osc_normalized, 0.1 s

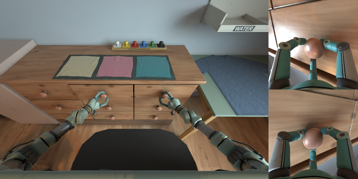R 579 -228 730, 86 45 -26, -26 80 53, 38, tips 0 -24 144, 26 15 145, -23 12 145. L 579 238 732, 86 -44 -26, 26 81 -53, 38, tips 0 27 145, 25 -14 146, -22 -12 145. Base. Head 0 50. Camera 104 0 1389, 63 0 -77, 0 -100 0

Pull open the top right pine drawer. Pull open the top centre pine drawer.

[-0.015, 0.000, 0.000, 0.000, 0.000, 0.000, 0.68, 0.000, 0.000, 0.000, 0.000, 0.000, 0.000, 0.000, 0.000, 0.000, -0.015, 0.000, 0.000, 0.000, 0.000, 0.000, 0.67, 0.000, 0.000, 0.000, 0.000, 0.008, 0.000, 0.007, -0.006, 0.006, 0.000, 0.000, 0.000, 0.000, 0.000]
